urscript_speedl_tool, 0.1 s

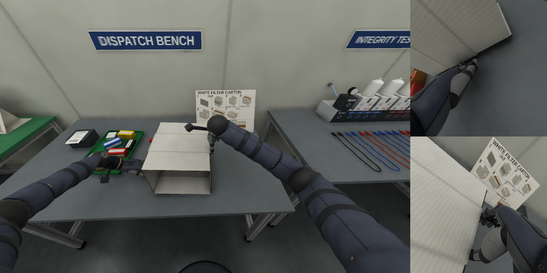R 35 467 467, 0 100 -1, 7 1 100, 63, tips 14 9 124, 20 86 125, 4 87 125, -12 89 122, -27 91 109. L -354 667 418, 4 100 3, -94 5 -35, 30, tips 55 -104 74, 26 -140 101, 7 -158 96, -18 -145 97, -40 -121 88. Base. Head 0 41. Camera 1410, 0 66 75, 100 0 0

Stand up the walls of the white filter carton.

speedl(in_tool([0.192, -0.022, 0.020, 0.00, 0.00, 0.00]), a=5) # right
rq_move(82) # right
set_thumb([0.000, 0.000, 0.000]) # right
set_index([0.000, 0.000, 0.000]) # right
set_middle([0.000, 0.000, 0.000]) # right
set_ring([0.000, 0.000, 0.000]) # right
set_little([0.000, 0.000, 0.000]) # right
speedl(in_tool([0.027, -0.016, 0.048, 0.45, 0.01, -0.21]), a=5) # left
rq_move(170) # left
set_thumb([0.000, 0.000, 0.000]) # left
set_index([0.000, 0.000, 0.000]) # left
set_middle([0.000, 0.000, 0.000]) # left
set_ring([0.000, 0.000, 0.000]) # left
set_little([0.000, 0.000, 0.000]) # left
set_base([0.000, 0.000, 0.00])
set_head([0.00, 0.00])
